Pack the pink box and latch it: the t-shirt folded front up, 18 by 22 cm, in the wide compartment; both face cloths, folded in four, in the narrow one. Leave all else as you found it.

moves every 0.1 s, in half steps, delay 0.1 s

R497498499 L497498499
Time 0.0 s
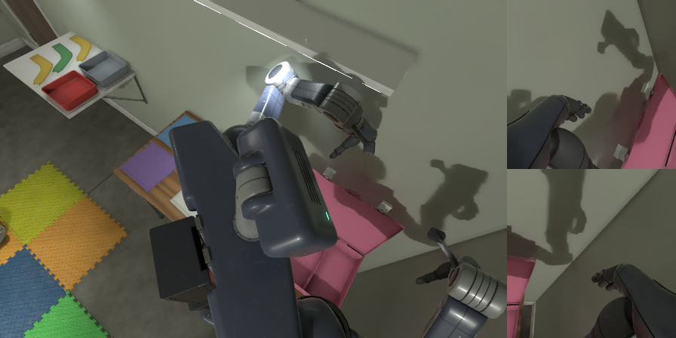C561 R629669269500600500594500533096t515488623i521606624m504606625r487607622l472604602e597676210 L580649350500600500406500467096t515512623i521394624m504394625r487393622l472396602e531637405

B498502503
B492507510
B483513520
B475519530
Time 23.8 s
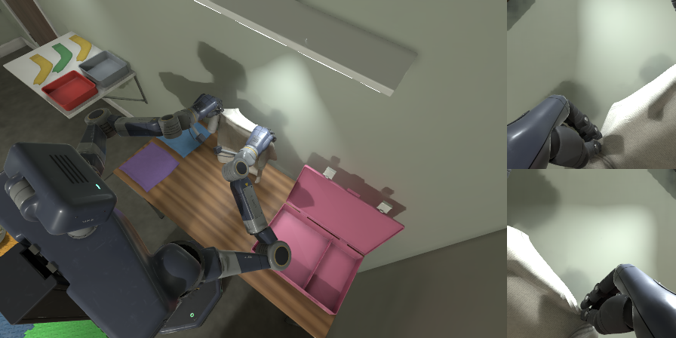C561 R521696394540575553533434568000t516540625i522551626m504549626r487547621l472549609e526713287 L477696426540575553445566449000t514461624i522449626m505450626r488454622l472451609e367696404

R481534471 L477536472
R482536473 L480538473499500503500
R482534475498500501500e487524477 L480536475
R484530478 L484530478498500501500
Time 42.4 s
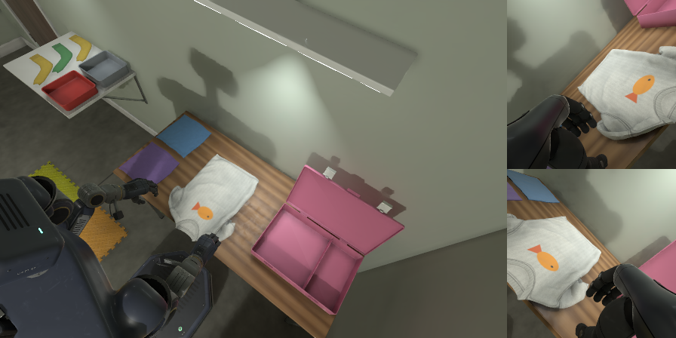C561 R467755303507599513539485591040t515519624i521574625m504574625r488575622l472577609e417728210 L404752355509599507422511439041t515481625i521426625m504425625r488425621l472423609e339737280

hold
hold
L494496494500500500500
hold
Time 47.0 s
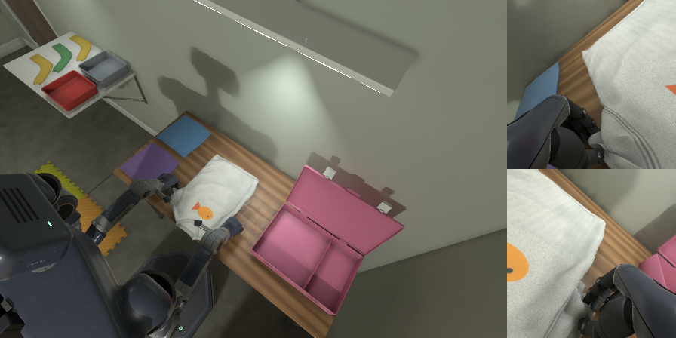C561 R489788330501600502560498580016t514528625i521559626m504558625r488559622l472560609e438749240 L419788381502600502447503415013t515469625i521441626m504441626r488438621l472439609e352748299

Rt500508500i500494500m500495500r500495500l500495500 Li500506500m500506500r500504500l501506500
Rt500508499i500494499m500495499r500495500l500495500 Lt500495500i500506500m500506500r500504500l501506500
Rt500507499i500493499m500494500r500495500l500495500 Lt500495500i500507499m500506500r500504500l501506500
Rt500503499i500494499m500494500r500495500l500495500 Lt500494500i500508498m500506500r500504500l500506500
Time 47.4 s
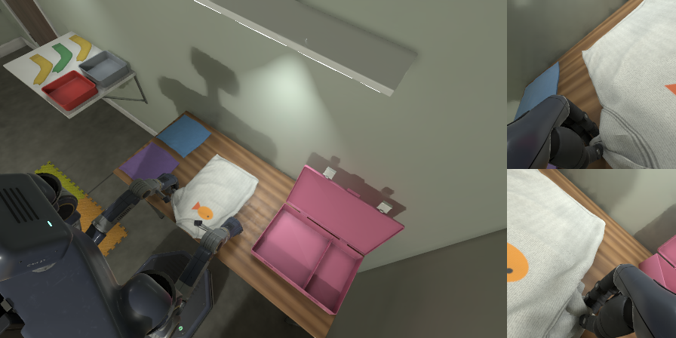C561 R489788330501600502560498580005t515533625i521552626m504553625r488553622l472554609e438749240 L419788381502600503447503415003t515465625i521446626m504448626r488443621l473446610e352748299

Rm500495500r500495500l500496500 Lt500496499i499504499m500502499r500507500
Rt501508498i499497499m500499499 Lt501490497i499507498m500503498r500509500
Rt501514497i499496499m500498499 Lt501485495i499510496m501505497
Rt501518495i499495498m500497498
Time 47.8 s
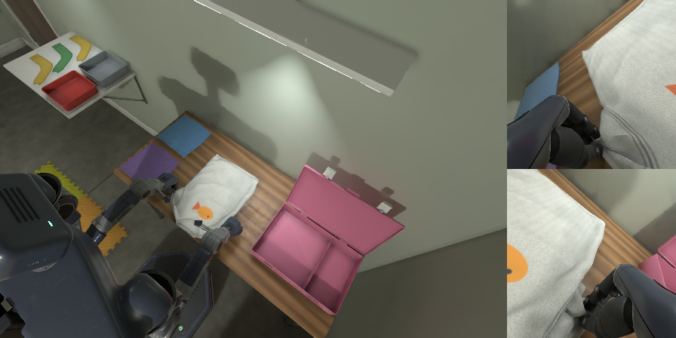C561 R489788331501600502560497580002t515532625i521549625m504550626r488548622l472549609e438749240 L419788381502600503447503415001t515465625i521448626m503450626r488451622l472451610e352748299

hold
Li498509497
hold
R499506498t502521493i499490496m501495497 Lt502479493i498512495m500507497
R499504498t504532487i498484493m501492496 L497502499t504468486i498518492m501510495
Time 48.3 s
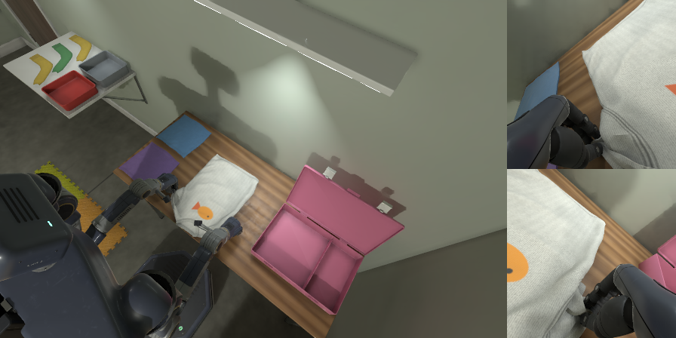C561 R489788330501600502560497580001t515534625i521550626m504550626r488547622l472549609e437749240 L419788381502600503447503415000t515465625i522449626m504450626r488453621l472451610e352748299

R501498497t505539481i497480490m501490494 L496496499t505462481i497522490m501511494
R501490497i497480490 L496488499t505462481
R502480493 L494478500i498523489
R504470488 L490470502
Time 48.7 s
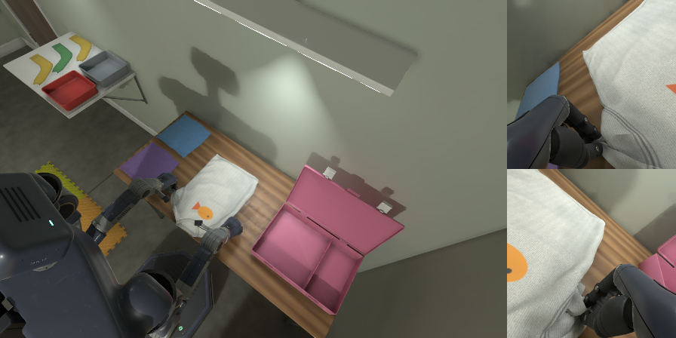C561 R489788330501600502560498580000t515536625i522550626m504550626r488547622l472549609e438749240 L418787381502600502447503415000t515464625i521449626m506450626r488453621l472451610e352748299

R506468481 L484468502
R511472477i497479490 L480472503
R512480474 L480480503
R511488477 L484488502
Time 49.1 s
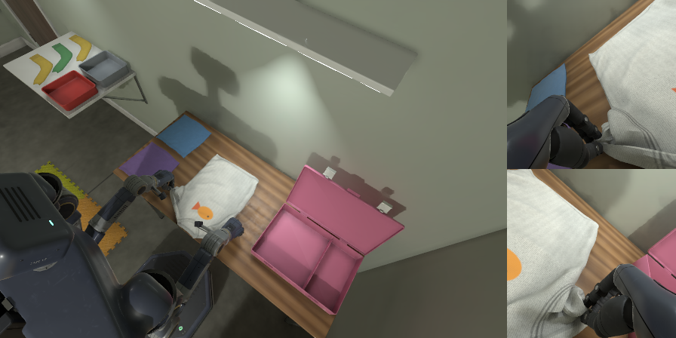C561 R491781327501600502560498580000t515537625i522551626m504551626r488547622l472549609e436749239 L415781382502600503447503415000t515464625i522449626m506450626r488453621l472451610e352748299

R508492480 L487494500
R505496485 L491496499
R504498492 L494498500
hold
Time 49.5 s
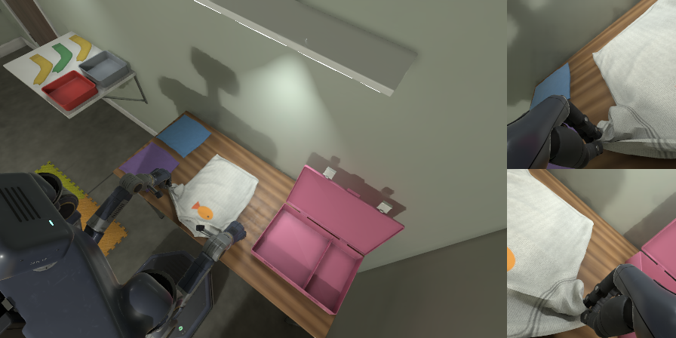C561 R493780323501600502560498580000t515537625i522551626m504551625r488547622l472549609e435748238 L412779382502600502447503415000t515464625i522449626m506450626r488453621l472451610e352748298

hold
hold
hold
hold
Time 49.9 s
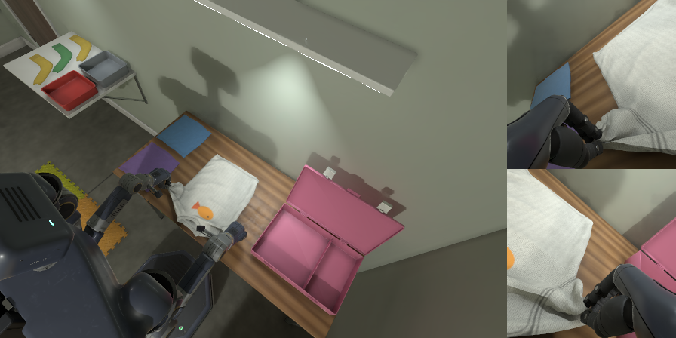C561 R493780323501600502560498580000t515537625i522551626m504551625r488547622l472549609e435748239 L412779382502600502447503415000t515464625i522449626m506450626r488453621l472451610e353748298

R499498496 L499498496
hold
hold
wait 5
R497496497 L499502496
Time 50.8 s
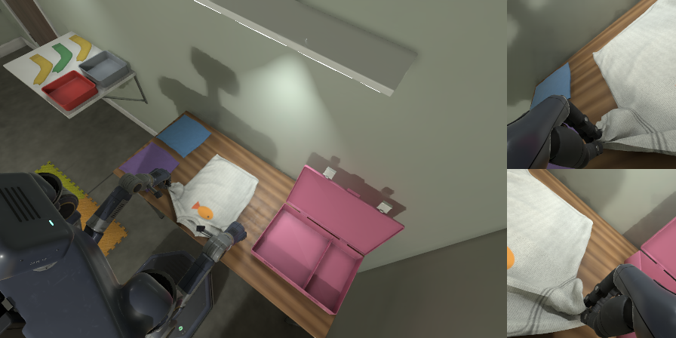C561 R493779322501600502560498580000t515537625i522551626m504551625r488547622l472549609e435748238 L412779382502600502447503415000t515464625i522449626m506450626r488453621l472451610e352748298

R497492497500498500500 L499504496500502500500
R495484498500496500500 L498506494500506500500
R491476499500494500500 L496508495500508500500
R487470498500492500500 L494512494500510500500
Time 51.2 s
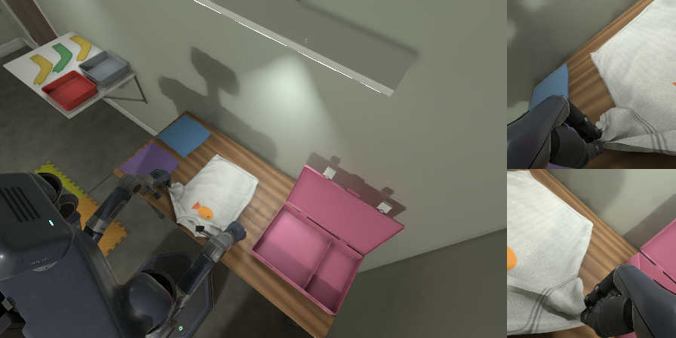C561 R492777322501600502558498581000t515537625i522551626m504551625r488547622l472549609e435748238 L412780381502600502445503417000t515464625i522449626m506450626r488453621l472451610e352748297

R483466500500490500500 L495514493500514500500
R478462504500488500500 L495514491500516500500
R475464507500488500500 L495512491502514499500
R472468510500490500500 L497510492502512499500
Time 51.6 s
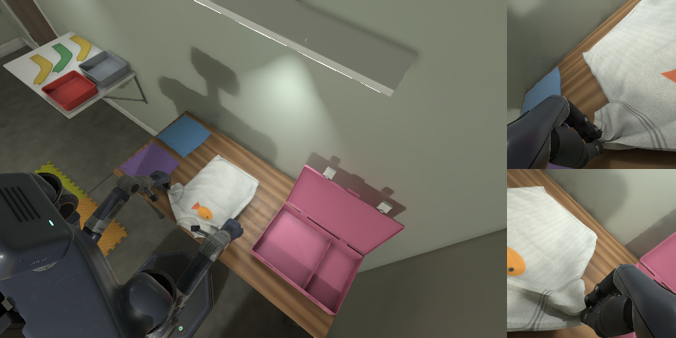C561 R488770323501600502552498586000t515537625i522551626m504551625r488547622l472549609e436749239 L411783380502600502437503423000t515464625i522449626m506450626r488453621l472451610e351747296

R471470515500492500500 L497508492500510500500
R468474518500492500500 L498506494500508500500
R466480519500494500500 L500506494500508500500
R465482521500494500500 L500504494499508498500
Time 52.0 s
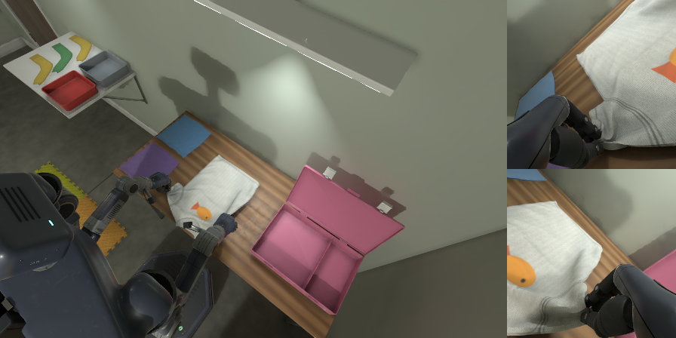C561 R483764326501600502547498588000t515537625i522551626m504551625r488547622l472549609e439750241 L411785379502600503432503427000t516464625i522449626m506450626r488453621l472451610e350747295

R467486521500494500500 L499502496500506500500
R472490517501496502500 L499500496500504500500
R478494515501496502500 L499500498500504500500
R486496509
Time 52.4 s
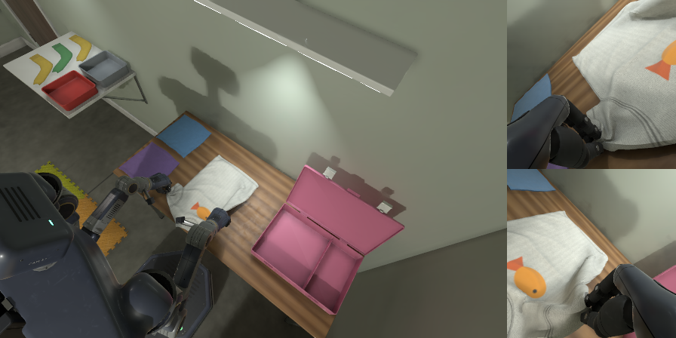C561 R475761331501600502543498590000t515537625i522551626m504550625r488547622l472549609e442750243 L411786378502600502428503431000t516464625i522449626m506450626r488453621l472451610e350747294

R491498505 L501498497500502500500
hold
R497498499 L499498498
hold
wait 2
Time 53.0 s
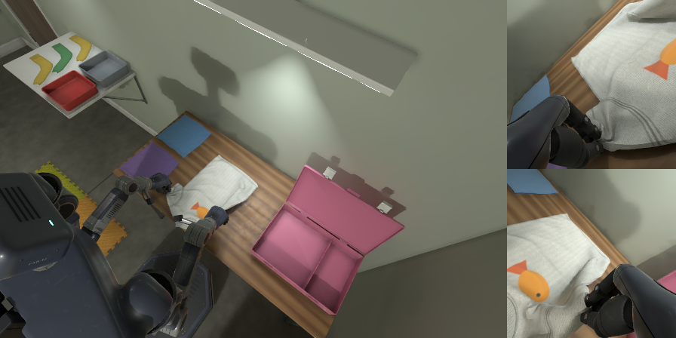C561 R474761332500600502542498591000t515537625i522551626m504550625r488547622l472549609e443751244 L411786378502600502427503431000t516464625i522449626m506450626r488453621l472451610e350747295

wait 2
L497502499
L497506499
L497508499
L497506499
L497504499
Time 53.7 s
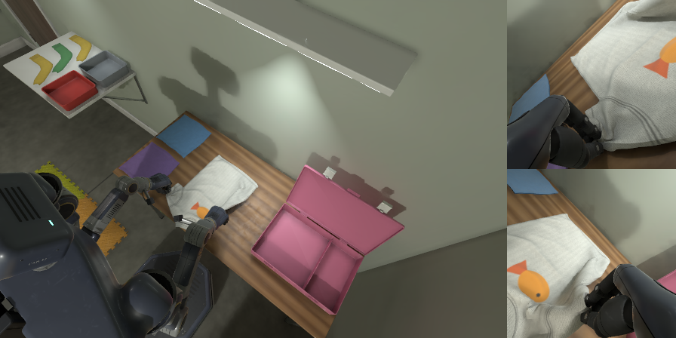C561 R474761332500600502542498591000t515537625i522551626m504550625r488547622l472549609e443751244 L411787378502600502427503432000t516464625i522449626m506450626r488453621l472451610e350747295

hold
hold
hold
Lt503466484i497518492m499508495r499497501l499497500
Lt501485493i499499499m498495498r499492501l497489501
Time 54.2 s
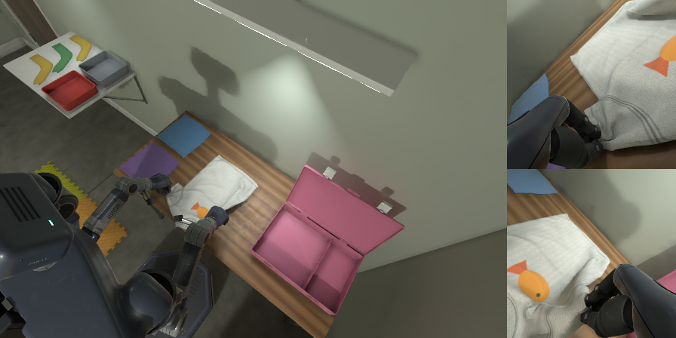C561 R474761332500600502542498591000t515537625i522551626m504550625r488547622l472549609e443751244 L410788378502600502427503431000t516464625i522449626m506450626r488453621l472451610e350747294

Lt500508499i499485501m499485500r499476501l498477501
Lt499518500i499483499m500481500r499475500l501476500
Lt499523501i499479498m501484499r501482499
Lt499515501i500487499m500487500r501491499
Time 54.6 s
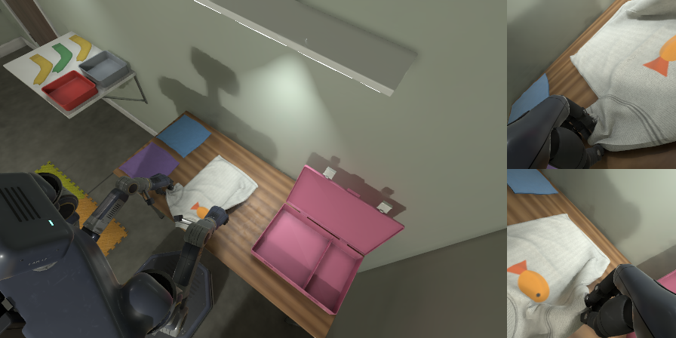C561 R474761332500600502542498591000t515537625i522551626m504550625r488547622l472549609e443751244 L410788378502600502427503432023t515473624i521435626m504434626r487430622l471428610e350747294

Lt500505500m500493500l501497499
Li500499500
Lt500499500i500501500
Lt500499500
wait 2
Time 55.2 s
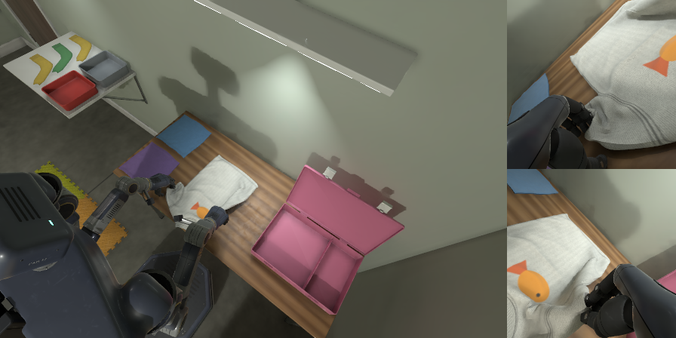C561 R474761332500600502542498591000t515537625i522551626m504550625r488547622l472549609e443751244 L410788378502600502427503432041t515481624i521426625m504425625r488425622l473423609e350747294

L500492500
L501482502
L503466503500502500500
L508454504500504500500
L518442508501508497500
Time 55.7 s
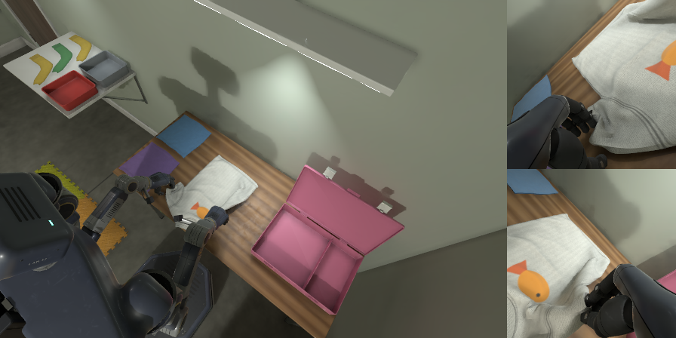C561 R474761332500600502542498591000t515537625i522551626m504550625r488547622l472549609e443751244 L411784379502600502427503432040t515481624i521426625m504425625r488425622l473423609e351747296

L529436515501512497500
L547444517501520497500
L566456518501528497500
L577468519501528497500
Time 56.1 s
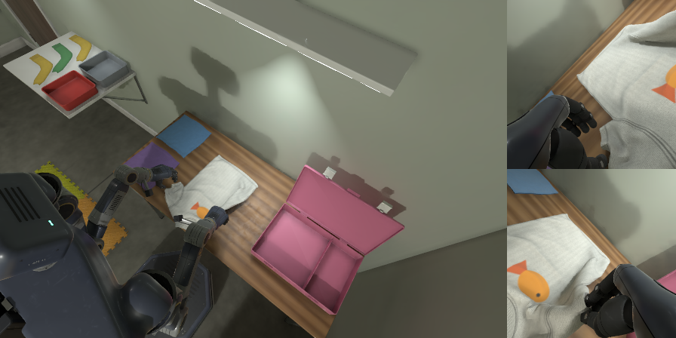C561 R474761332500600502542498591000t515537625i522551626m504550625r488547622l472549609e443751244 L418771382504600503421505439040t515481624i521426625m504425625r488425622l473423609e357750305

L581474517501524497500
L583478512501522497500
L583480512501522497500
L584484510501522497500
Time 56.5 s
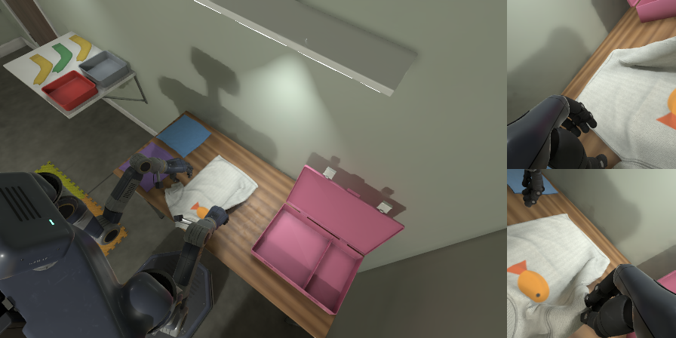C561 R474761332500600502542498591000t515537625i522551626m504550625r488547622l472549609e443751244 L435766386506600502410506456040t515481624i521426625m504425625r488425622l473423609e368752320

L586486507501520497500
L587488505501520497500
L587490505501520497500
L586492503501522497500
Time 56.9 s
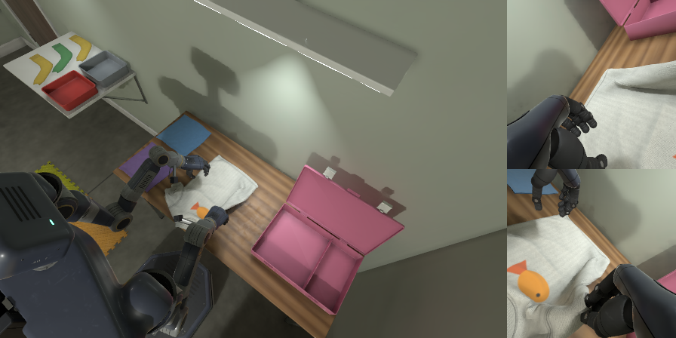C561 R474761332501600502542498591000t515537625i522551626m504550625r488547622l472549609e443751244 L455763388507600501404507471040t515481624i521426625m504425625r488425622l473423609e378749333

L585496499501524497500
L586500496501524497500
L585502495502524499500
L585508493502524499500
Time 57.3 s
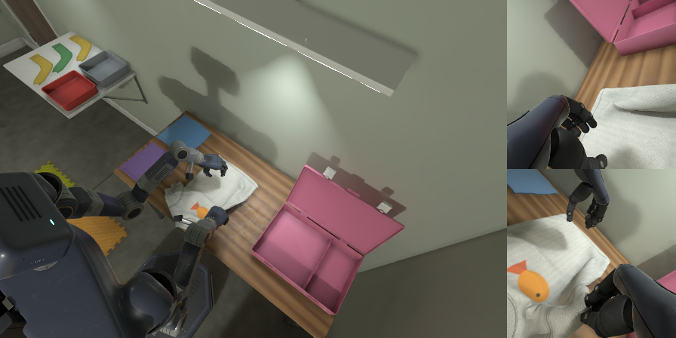C561 R474761332501600502542498591000t515537625i522551626m504550625r488547622l472549609e443751244 L472762388508600501401508486040t515481624i521426625m504425625r488425622l473423609e389743342

L585514488500526500500
L584520486500526500500
L582522485500524500500
L579526484502522499500
